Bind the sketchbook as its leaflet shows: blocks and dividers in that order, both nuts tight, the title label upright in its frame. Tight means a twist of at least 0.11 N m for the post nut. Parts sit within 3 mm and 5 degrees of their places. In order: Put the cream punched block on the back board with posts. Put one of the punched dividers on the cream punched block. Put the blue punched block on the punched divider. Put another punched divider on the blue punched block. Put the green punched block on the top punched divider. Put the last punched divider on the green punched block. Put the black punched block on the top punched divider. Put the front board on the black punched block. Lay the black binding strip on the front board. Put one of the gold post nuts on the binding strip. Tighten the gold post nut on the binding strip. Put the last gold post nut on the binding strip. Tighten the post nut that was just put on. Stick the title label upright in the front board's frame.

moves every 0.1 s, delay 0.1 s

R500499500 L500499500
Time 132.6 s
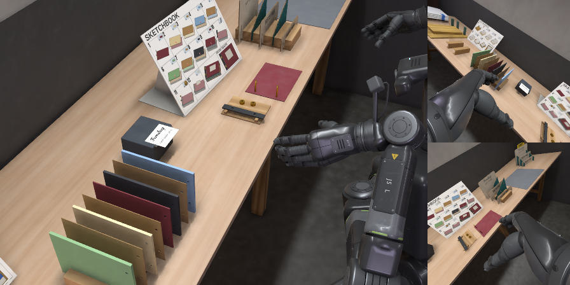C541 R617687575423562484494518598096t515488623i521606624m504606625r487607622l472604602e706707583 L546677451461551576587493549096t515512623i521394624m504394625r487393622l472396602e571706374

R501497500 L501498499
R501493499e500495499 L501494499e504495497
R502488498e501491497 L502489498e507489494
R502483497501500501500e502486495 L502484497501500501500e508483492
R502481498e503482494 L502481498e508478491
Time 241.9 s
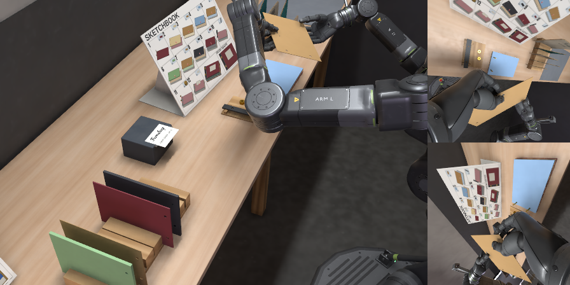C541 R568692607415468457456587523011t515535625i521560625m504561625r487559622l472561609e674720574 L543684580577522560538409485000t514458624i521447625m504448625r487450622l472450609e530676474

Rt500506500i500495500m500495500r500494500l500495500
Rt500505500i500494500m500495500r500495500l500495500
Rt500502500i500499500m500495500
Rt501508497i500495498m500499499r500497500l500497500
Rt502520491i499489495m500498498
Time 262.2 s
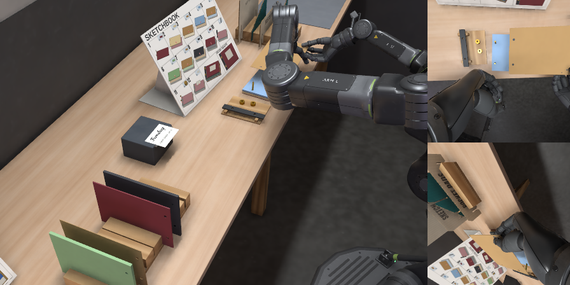C541 R582735646401498510500598521000t515543624i522555626m504553625r487551622l472551609e682719576 L569719588575562524563423503024t515473624i521434625m504434625r487433622l473431609e542677498

hold
hold
R497499491500500499500i501479490
R494499483e497507491
R491499477500501499500
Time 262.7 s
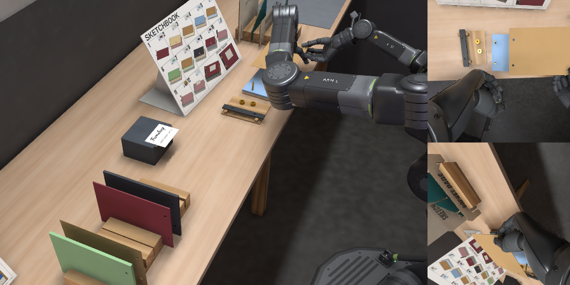C541 R581735645401499510501598521000t514543624i518555625m504553625r487549621l472551609e682720576 L569719588575562524563423503024t515473624i521434625m504434625r487433622l473431609e542677498

R490500475499502498500
R491502476
R491505477500501499500
R494505483500501499500
R496504489
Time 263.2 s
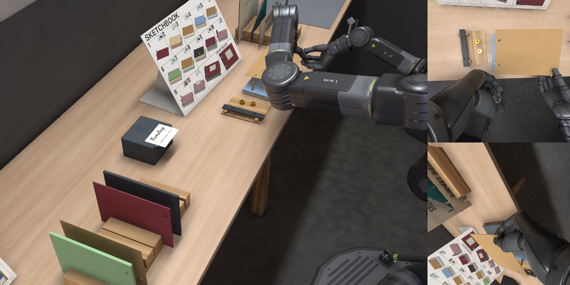C541 R577737633401502513504598520000t515543624i520555625m504553625r487549621l472551609e681724570 L569719588575562524563423503024t515473624i521434625m504434625r487433622l473431609e542677498

R498501494
R499501497
Rt502527487i500480491r501497499
R501499499
hold
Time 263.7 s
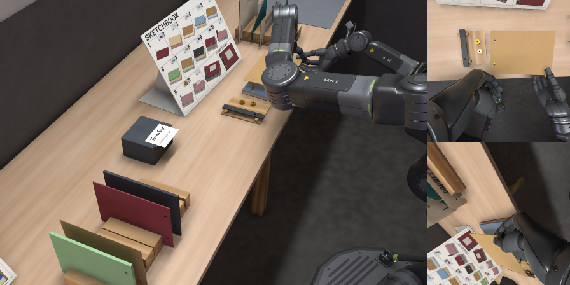C541 R575739630401502513505598520000t515543624i520555625m504553625r487550621l472551609e681725568 L569719588575562524563423503024t515473624i521434625m504434625r487433622l473431609e542677498

hold
hold
R500499499502500500500
R500499499505500501500
hold
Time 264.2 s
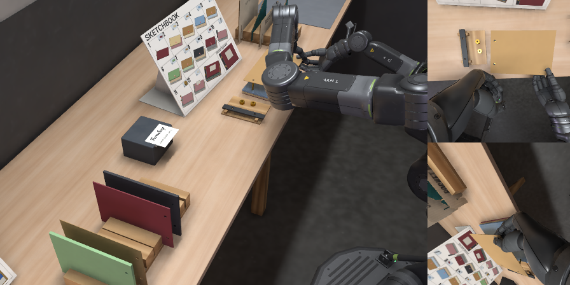C541 R575739630401502513505598521000t515543624i519555625m504553625r487550622l472551609e681725568 L569719588575562524563423503024t515473624i521434625m504434625r487433622l473431609e542677498

hold
R501498499501500500500
hold
hold
R500498500
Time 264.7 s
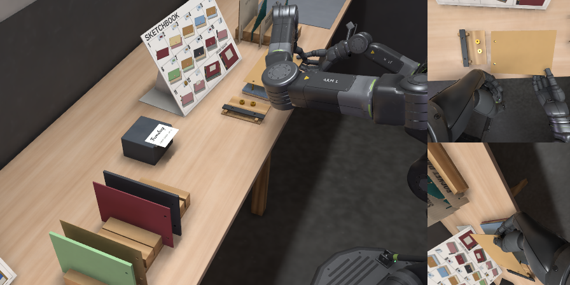C541 R576739630401501513504597525000t515543624i519555625m504553625r487550622l472551609e681726567 L569719588575562524563423503024t515473624i521434625m504434625r487433622l473431609e542677498

hold
hold
hold
R500500499
R500501499
R500502499
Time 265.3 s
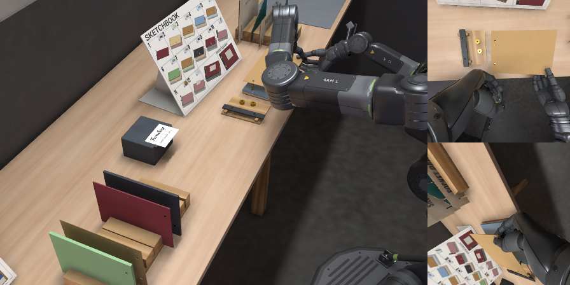C541 R575739631401501513504597525000t515543624i519555625m504553625r487550622l472551609e681726568 L569719588575562524563423503024t515473624i521434625m504434625r487433622l473431609e542677498

R501503499
R501503499
R500503499
R500502499t501527487i500479490r501496498
hold
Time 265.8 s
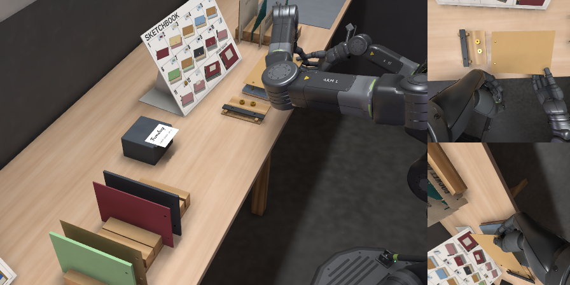C541 R575741631401501513505597525000t515543624i519555625m504553625r487550622l472551609e681726567 L569719588575562524563423503024t515473624i521434625m504434625r487433622l473431609e542677498

hold
R501499499i499482492m501495498
hold
Ri500480491
Ri503477489
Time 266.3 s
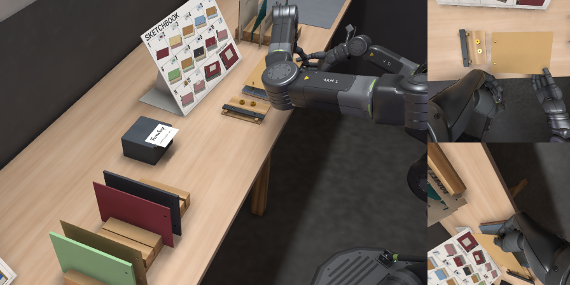C541 R575741631401501513504597525000t514543624i516554625m504553625r487549621l472551609e681726567 L569719588575562524563423503024t515473624i521434625m504434625r487433622l473431609e542677498

hold
Ri499481491
R500499499501500500500
R500501498505500499500t500528486i498483492
R500503498509500498500t499522490i497489495m500497498r500497499 L499499497
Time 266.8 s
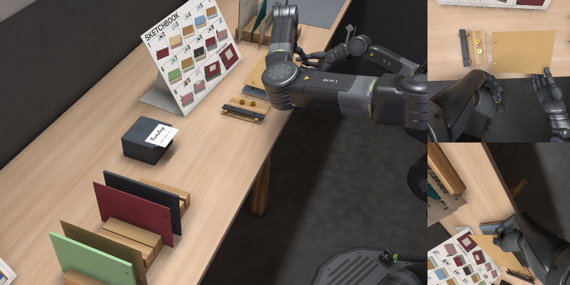C541 R575741630401501513504597525000t516542624i524553625m504552625r487549621l472551609e681726567 L569719588575562524563423503024t515473624i521434625m504434625r487433622l473431609e542677498

R500503498506500497500t499508497i498496498m500499499r500499500 L492498486499498502500
R500502498500501496500t499499500i499500500m500501500r500501500l500501500 L482496473499496504500r500501500
R499501498493503493500t499498500i500500499m500501500r500502500l500502500 L473495462499494506500t500496500i500502500m500501500
R498501499488505491500t499498500i500501500m500502500r500503500l500503500 L468494455498493506500t500499500i500501500
R498501500485506489500t499498500i500502500m500503500r500503500l500503500 L467494453498493506500t500496500i500502500
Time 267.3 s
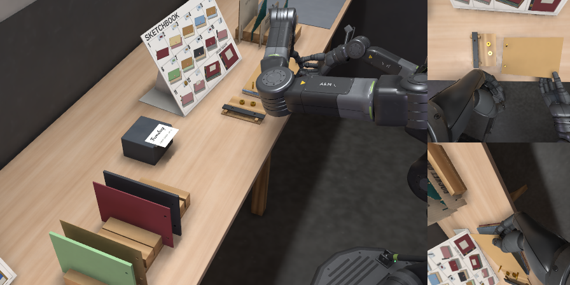C541 R575744630401508514512595528000t516540625i523556626m504553625r487550621l472552609e680726567 L562719579570566527567426507023t515472624i521434625m504434625r487434622l473431609e536677489

R499502500485505488500t499494500i500505500m500506500r500507500l500505500e486484518 L468495454498493507500t500501500i499500500
R502502499487504489500t499493500i499505500m500508501r500508500l500507500e492483521 L469495455498493507500
R506503499488504491500t500495500i499503500m500509501r500507500 L468495454497493507500l500501500
R511504496491503494500t500498500i498501500m500509502l500506500 L468495454497493507500i501500500e491489457
R513505493494502496500m499509502 L469495455498493507500i501500500e494489457
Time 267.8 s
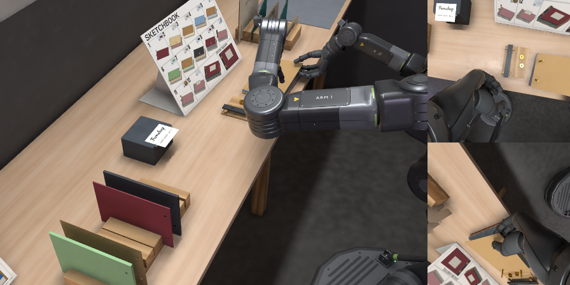C541 R575745630406530519531595503011t515533625i522561626m504557624r487559622l472560609e674720574 L544716555557575533574435519022t515471624i520435625m504435625r487434622l473432609e528674465

R515505492495502496500m499509503 L469494455498493506500e497490458
R515500492495502497500t500499500i500501500r500502500l500502500 L468494454497493507500t500501500r500501500e499489458
R515488492497501498500m500499500 L468495454497493507500t500496500i500502500m500501500
R513472492499499500500t500498500i500502500r500502500l500502500 L469494455498493507500t500499500i500501500l500501500
R508462492501495504500i500501500m500497499 L469493455498493507500t501496499i500502499
